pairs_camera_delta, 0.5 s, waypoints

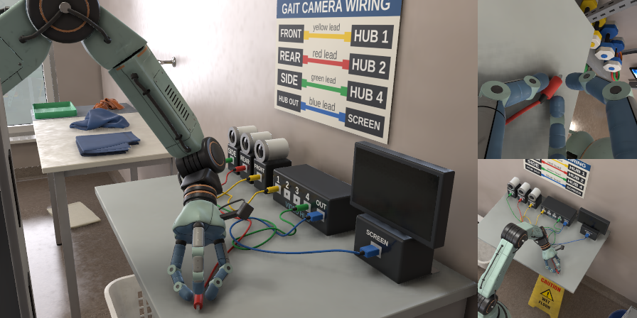R -63 207 708, 4 82 -58, -85 -28 -45, 23, tips 0 -19 147, 17 9 146, -17 10 147. Base. Camera 427, 0 -96 -29

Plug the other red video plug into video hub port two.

position x=+1 y=+6 z=+1 grip=+1 index index_x=+0 index_y=+0 index_z=+0 middle middle_x=+0 middle_y=+0 middle_z=+0 | base forward=+0 left=+0 turn_left=+0.0
